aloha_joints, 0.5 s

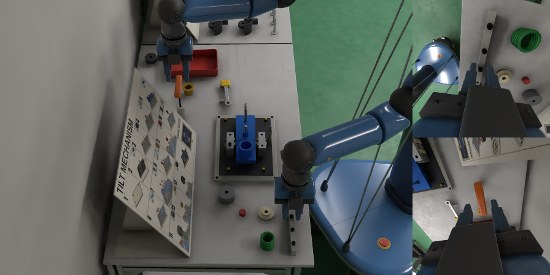R joints 1 46 56 0 -102 -66, 685 -226 169, 0 0 -100, 90 -43 0, 40. L joints 4 22 74 0 -96 60, 571 253 41, 0 0 -100, 90 -43 0, 22. Torso joints 774. Base. Camera 1071 986 1286, -24 -63 -74, -92 40 -4
[0.076, 0.391, 1.286, 0.001, -1.675, 1.050, 0.23, 0.019, 0.800, 0.981, 0.003, -1.778, -1.149, 0.43, 0.774, 0.000, 0.000, 0.000]

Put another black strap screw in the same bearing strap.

[0.076, 0.391, 1.275, 0.001, -1.663, 1.050, 0.02, 0.019, 0.800, 0.979, 0.003, -1.777, -1.149, 0.43, 0.774, 0.000, 0.000, 0.000]
